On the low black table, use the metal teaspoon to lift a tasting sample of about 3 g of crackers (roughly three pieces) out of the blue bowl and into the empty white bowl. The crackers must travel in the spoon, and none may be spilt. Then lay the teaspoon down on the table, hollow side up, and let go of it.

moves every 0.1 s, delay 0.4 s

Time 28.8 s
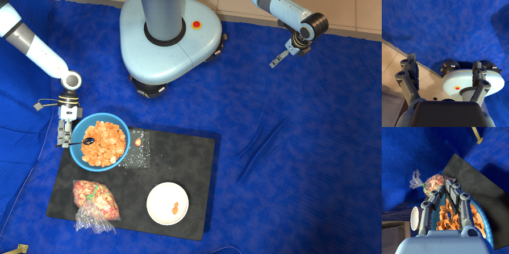C572 R392748316485545412449572546002e361662401 L593749402491599512419500441104e552708459

R508512498
R509511498
R509511499
R509510499500500499500
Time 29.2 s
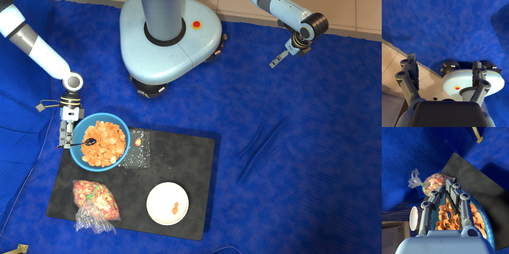C572 R393750316484545412449572546002e363666404 L593749402491599512419500441104e552708459

R508510499
R508510500500501498500
R508510500500502497500
R507509500500502497500
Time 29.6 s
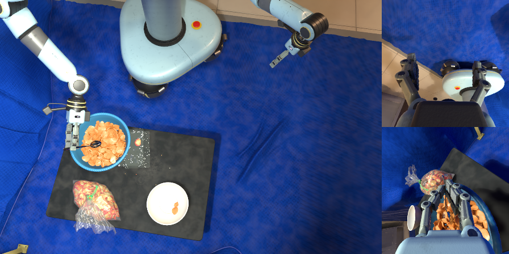C572 R396755315484545412449572546002e367674409 L593749402491599512419500441104e552708459

R507508500500502496500
R507507500500503496500
R507506499500503496500
R506506499500503496500
